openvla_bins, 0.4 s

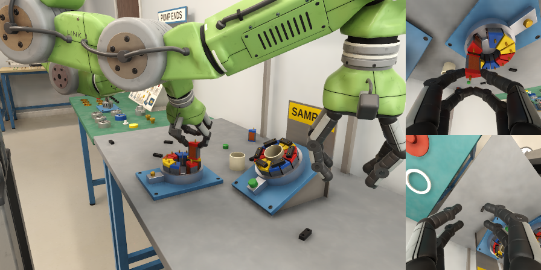R 209 48 436, 5 90 43, -93 -11 34, 40, tips 18 -28 146, 18 28 147, -18 28 146, -18 -28 147. L -22 8 821, 17 61 77, -95 -9 28, 22, tips 19 18 146, 18 -20 146, -18 -5 141, -18 5 141. Base. Camera 1263, -1 -95 -31

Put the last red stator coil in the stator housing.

128 128 128 128 128 128 81 128 128 128 128 128 128 128 128 128 128 128 128 128 130 130 128 129 128 14 128 129 129 128 128 128 128 128 128 128 129 129 128 128 128
